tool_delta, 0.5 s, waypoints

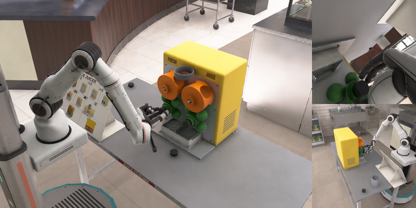R 17 965 1358, 69 -2 72, -66 40 64, 52, tips 21 30 177, 34 103 178, 9 103 178, -14 57 94, -31 56 84. Base. Camera 1135, -1 56 83, 100 1 0

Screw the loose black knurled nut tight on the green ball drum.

R499501498498502426500i500500500m500499500r500500500l500500500 B500500500
